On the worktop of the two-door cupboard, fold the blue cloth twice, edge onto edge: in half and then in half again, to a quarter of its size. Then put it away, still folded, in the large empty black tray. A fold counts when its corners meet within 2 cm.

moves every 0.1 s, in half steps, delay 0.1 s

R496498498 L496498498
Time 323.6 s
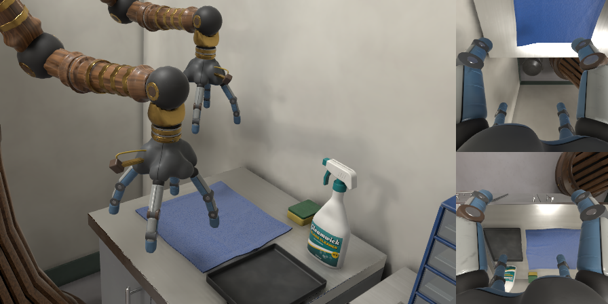C525 R475639458500600500511500599196t500390679i609500679m500609679r391500679e392574521 L489626579500600500489500401196t500610679i610500679m500390679r390500679e415562653

R499498498
R502498499 L499498498
R506496501500500497500
R511494501
R517490502502502496500e508500491
R521486504501502494500e509502488
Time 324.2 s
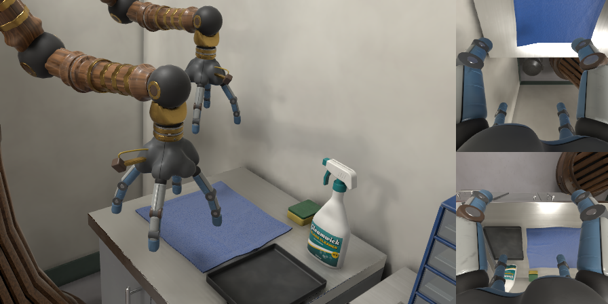C525 R477638458501600500511500599196t500390679i609500679m500609679r391500679e393574521 L489626579500600500489500401196t500610679i610500679m500390679r390500679e415562652

R525484503501502494500e510500490
R529482505502502493500e514498489
R535480509501502492500e514498489
R537478509503502490500e514500489
R541474511503502490500e516500485
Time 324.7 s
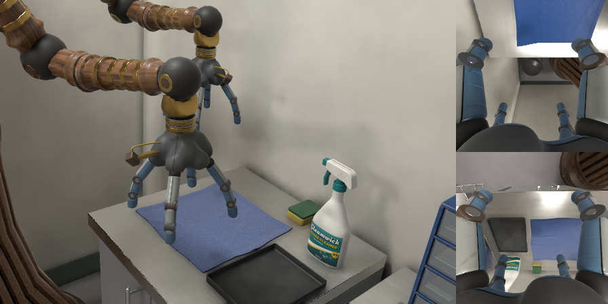C525 R485634460506600501513499599196t500390679i609500679m500609679r391500679e395574518 L489626579500600500489500401196t500610679i610500679m500390679r390500679e415562652

R544472511501504489500e516500485
R545470513503504488500e516500485
R546470517504502489500e516500482
R546468520504502489500e517498479
R547468522504504489500e516500478
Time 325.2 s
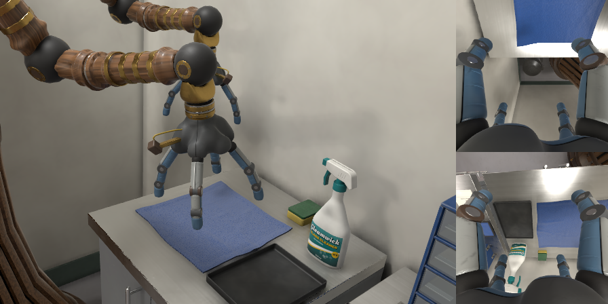C525 R499626465515599503516495599196t500390679i609500679m500609679r391500679e399575514 L489626579500600500489500401196t500610679i610500679m500390679r390500679e415562653

R547468524504502489500e516500478
R545468526504502489500e516500478
R545466528506502488500e517500476
R540468532507502489500e516502475
R537472535507502492500e515500473
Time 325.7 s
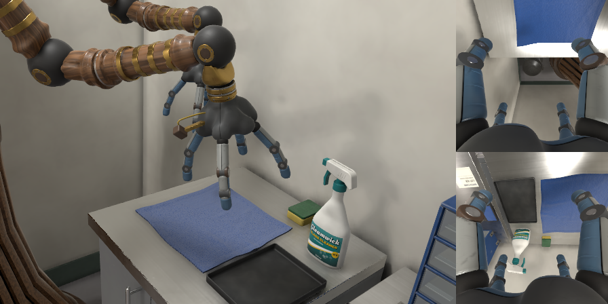C525 R513617473524597506518490598196t500390679i609500679m500609679r391500679e403575508 L489626579500600500489500401196t500610679i610500679m500390679r390500679e415562653

R533474535507502492500e515500473
R529476538507502492500e513502472
R526482540508500494500e513502472
R522486541508500497500e513500472
R516490543509500498500e512500470
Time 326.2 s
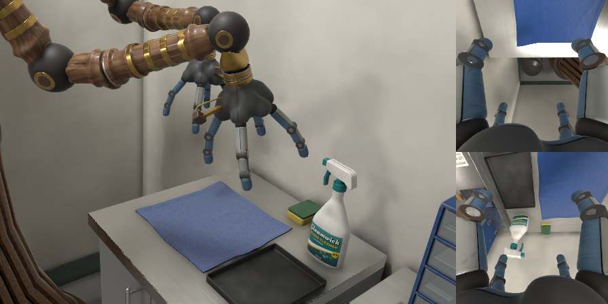C525 R523611484529595510519484597196t500390679i609500679m500609679r391500679e406576501 L489626579500600500489500401196t500610679i610500679m500390679r390500679e415562653

R512494544507500499500e509502470
R506496543507500499500e511500471
R503496543506496501500e511500471
R502496542504492502500e513498472
R500496536503490500500e513496472
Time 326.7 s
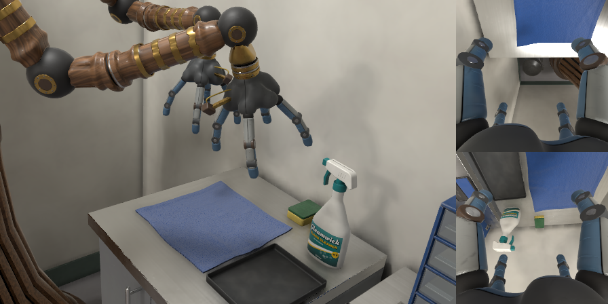C525 R527609497528595515518479596196t500390679i609500679m500609679r391500679e407576493 L489626579500600500489500401196t500610679i610500679m500390679r390500679e415562653

R501494530503488500500e515494471
R500496526500486500500e518494471
R497496522498484501500e519492472
R495496519497482502500e519490470
R493498513496480501500e518490468
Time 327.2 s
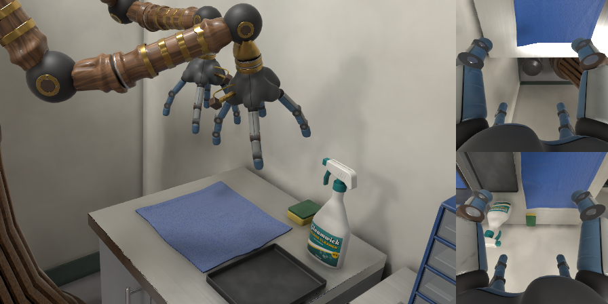C525 R527609506525595518507480598196t500390679i609500679m500609679r391500679e411576485 L489626579500600500489500401196t500610679i610500679m500390679r390500679e415562653

R491502507496482501500e517492469
R490504503495486504500e517492469
R488508497495488506500e517492466
R484512489495492506500e513492465
R482516481495496506500e510492464
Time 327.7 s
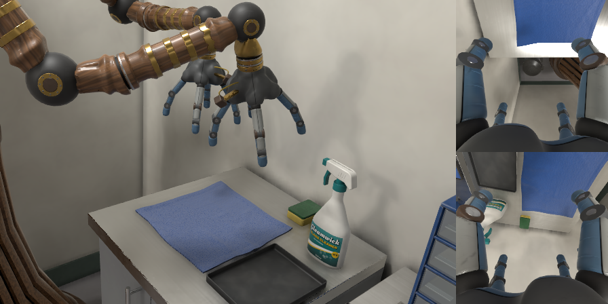C525 R525610509519597516492486599196t500390679i609500679m500609679r391500679e414574476 L489626579500600500489500401196t500610679i610500679m500390679r390500679e415562653

R483516475496498508500e509492465
R482516471496502508500e509492465
R483514468495506506500e507494467
R483514468495506506500e505494468
R481516466496506508500e507492469
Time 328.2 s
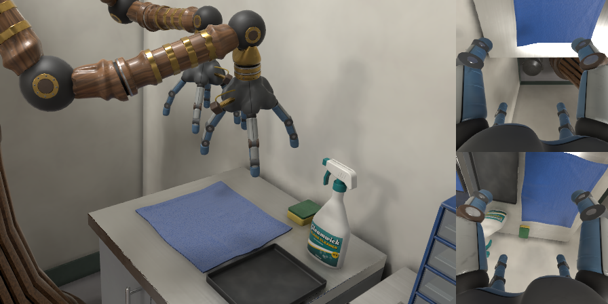C525 R520615502513599510494490599196t500390679i609500679m500609679r391500679e414574467 L489626579500600500489500401196t500610679i610500679m500390679r390500679e415562653

R481516466496508508500e505492471
R481516466495510506500e503494472
R481516466495508506500e503494475
R481514469498508507500e503494478
R481514472498508507500e503494478
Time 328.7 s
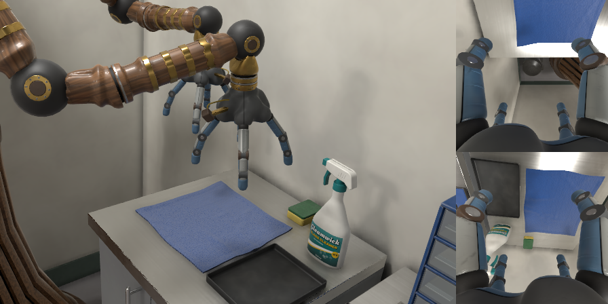C525 R516620493507600505501495600196t500390679i609500679m500609679r391500679e413573459 L489626579500600500489500401196t500610679i610500679m500390679r390500679e415562653

R482512474496506505500e502494480
R484510477496506505500e505494484
R487510480496506505500e505494486
R488510481e505494486
R488506484497504502500e503494488
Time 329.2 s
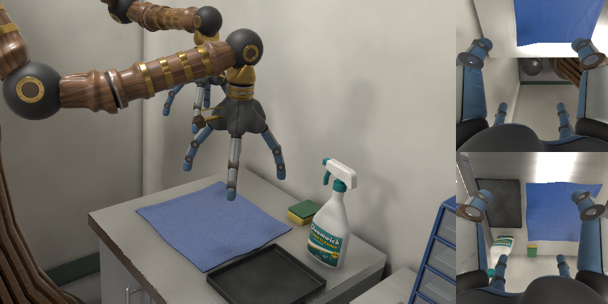C525 R512624487502600501509499600196t500390679i609500679m500609679r391500679e412573454 L489626579500600500489500401196t500610679i610500679m500390679r390500679e415562653

R490504487e504494492
R493502491500502503500e506496495
R494502495e508496497
R495500496
R498498497
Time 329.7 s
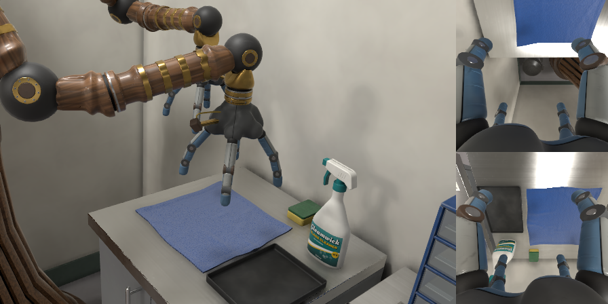C525 R510626484500600500511500599196t500390679i609500679m500609679r391500679e412573451 L489626579500600500489500401196t500610679i610500679m500390679r390500679e415562653

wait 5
R495498496
hold
R496498498
hold
hold
R507488522499500498500t500505500i495500500m500495500r505500500 L506488495t500494500i494500500m500506500r506500500
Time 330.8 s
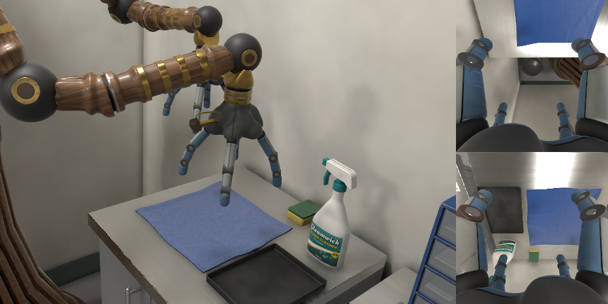C525 R509625483500600500511500599196t500390679i609500679m500609679r391500679e411573451 L489626579500600500489500401196t500610679i610500679m500390679r390500679e415562653

R518478546498500497500t500511500i489500500m500489500r511500500 L514478492503500500500t500489500i489500500m500511500r511500500
R525476554t500511500i489500500m500489500r511500500 L515476491t500489500i488500500m500512500r512500500
R528478552499500498500t500509500i489500500m500489500r511500500 L515476491501498502500t500491500i489500500m500511500r511500500
R530478548499500498500t500506500i489500500m500489500r511500500 L514478492502498503500t500494500i489500500m500511500r511500500
R529478543499498498500t500505500i489500500m500489500r511500500 L514478492t500495500i489500500m500511500r511500500
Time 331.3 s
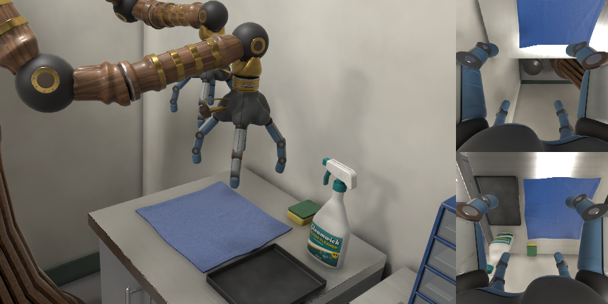C525 R515621494501600498511502599174t500403679i597500679m500597679r403500679e419569456 L493622578499600501489501401174t500597679i596500679m500404679r404500679e420560651

R531478537498500497500t500506500i489500500m500489500r511500500 L513478490t500494500i489500500m500511500r511500500
R534480534499500496500t500507500i489500500m500489500r511500500 L513478490503500500500t500493500i489500500m500511500r511500500e531482491
R535480531t500508500i489500500m500489500r511500500 L511480491t500492500i489500500m500511500r511500500e531480491
R535482529t500508500i489500500m500489500r511500500 L512480493t500492500i489500500m500511500r512500500
R537482525499500498500t500509500i489500500m500489500r511500500 L512482493501500502500t500491500i488500500m500512500r512500500
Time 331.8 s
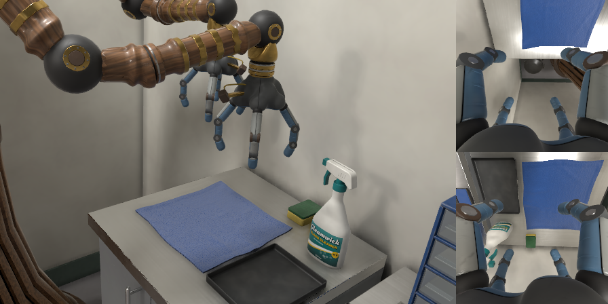C525 R525616505502600496511503599146t500413679i579500679m500579679r421500679e430560462 L497616576497600503490503401146t500586679i579500679m500421679r421500679e427557648

R540482522498500497500t500509500i489500500m500489500r511500500 L509484493t500491500i488500500m500512500r512500500
R544482517t500509500i488500500m500488500r512500500 L509484493t500491500i488500500m500512500r512500500
R545484516500498497500t500509500i488500500m500488500r512500500 L507484492503498500500t500491500i488500500m500512500r512500500
R548484513500498497500t500510500i488500500m500488500r512500500 L507484492t500490500i488500500m500512500r512500500
R553486509499500496500t500511500i487500500m500487500r513500500 L508486494t500488500i488500500m500512500r512500500
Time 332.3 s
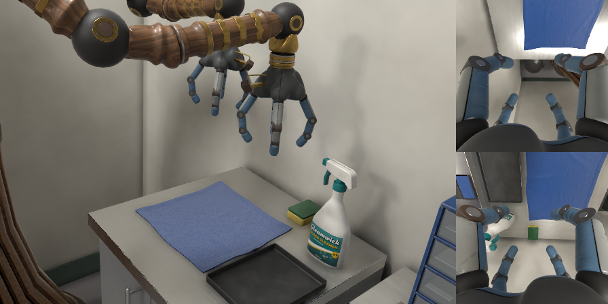C525 R538612512503600495510505599115t500428679i562500679m500562679r438500679e441548470 L501612574496600505490504401114t500572679i562500679m500439679r439500679e432554646

R556486507t500512500i487500500m500487500r513500500 L506486495t500488500i487500500m500513500r513500500
R552486505t500512500i487500500m500487500r513500500 L506488495t500488500i487500500m500513500r513500500
R530488502t500513500i487500500m500487500r513500500 L502492496t500487500i487500500m500513500r513500500
R506494498t500513499i492500499m500489499r508500499 L498496497501500502500t500487500i493500500m500507500r506500500
Rt500513499i494500499m500494499r506500499 Lt500487500i494500500m500506500r506500500
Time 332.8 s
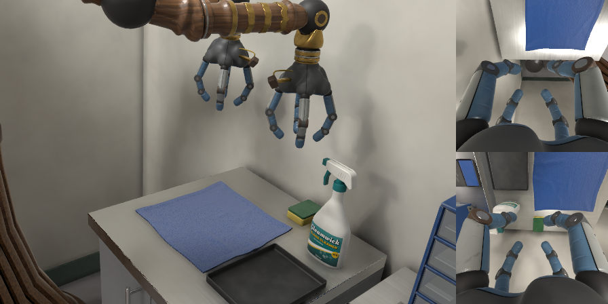C525 R552609515504600495510505599078t500446679i543500679m500543679r457500679e451532481 L503609573496600505491505401076t500553679i543500679m500457679r458500679e434552645

Rt500513500i496500500m500496500r504500500 Lt500487500i496500500m500504500r504500500
Rt500502499i495500498m500495498r506500498 Lt500493498i487500496m500513496r513500496
Rt500510496i480500493m500481493r520500493 Lt500498500i498500500m500502500r502500500
Rt500503500i499500500m500500501r501500500 L497498500t500498500i501500500m500499500r499500500
Rt500508498i492500497m500492497r508500497 L496498498
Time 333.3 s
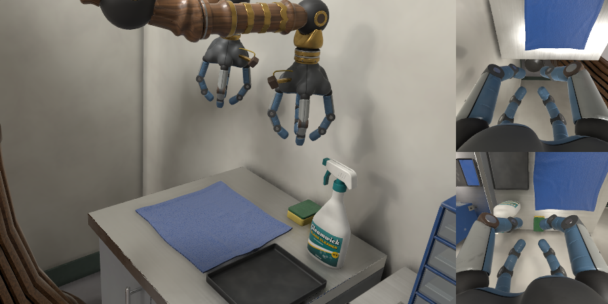C525 R552609514505600495510505599051t500461677i532500677m500531677r469500677e450532480 L503609573495600506490505401049t500538678i531500677m500469677r469500677e435552645

R493496498t500496503i509500504m500509504r491500504
Rt500499500i502500501m500502500r498500501
R494498495t500498502i507500503m500508503r492500503
L496496498
R495500496 L496500498
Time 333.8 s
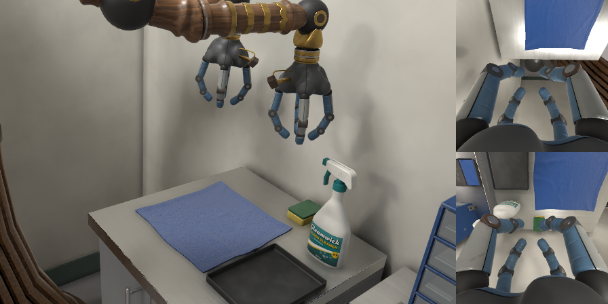C525 R552609514505600495510505599049t500464678i532500678m500532678r468500678e450533480 L503609573495600505491505401052t500536679i536500679m500465679r465500679e434552645

R496508498e509494511 L497508500e507504499
R496520498e509506511 L497520500e507516499
R496530498e507518509 L499530498e506530498
R496538498e506526511 L498540497e505538496
R495548496e505530514 L498548497e504544495
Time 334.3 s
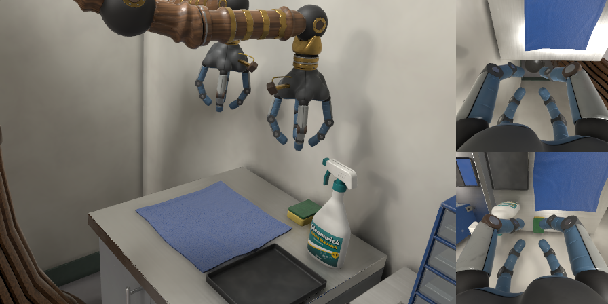C525 R552614514505600495510505599052t500464679i535500679m500536679r464500679e451537480 L503614573495600505491505401052t500536679i536500679m500464679r464500679e435556645

R495548496e504530515 L496550498e501544494
R495542496e505526514 L496542498e502540496
R493536498e507524512 L496538498e505536496
R496532498e507524512 L496534498e506534498
R496536498e507526512 L499536498e506538498
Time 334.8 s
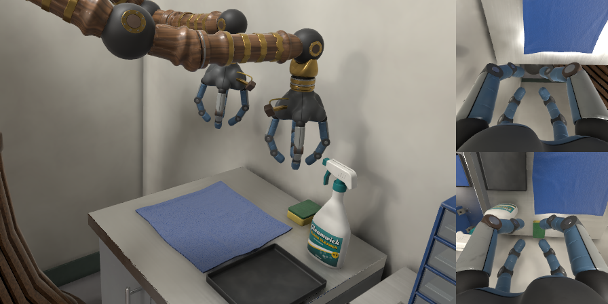C525 R552627514504600495510505599052t500464679i535500679m500536679r464500679e450549480 L503627573495600505490505401052t500536679i536500679m500464679r464500679e434568645

R496538498e506528511 L499538498e505540496
R495540496e506528511 L498540497e505540496
R495538496e506528511 L498540497e505538496
R493538498e506528511 L496538498e505538496
R494536499e506526511 L496536498e505538496
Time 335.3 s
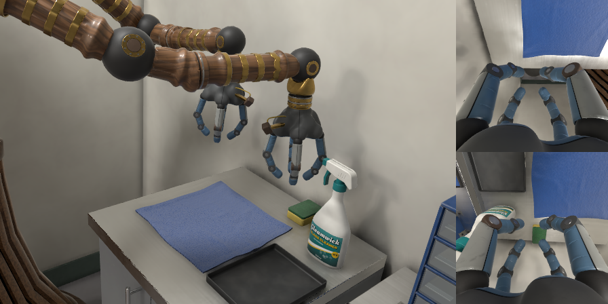C525 R552638514505600495510505599052t500464679i535500679m500536679r464500679e450560480 L503638573495600505491505401052t500536679i536500679m500464679r464500679e434580645

R496534498e507526512 L497536500e505538496
R496536498e507526512 L499538498e505538496
R495538496e506526511 L499538498e505538496
R495536496e506526511 L498536497e505536496
R496534498e506526511 L496534498e505536496
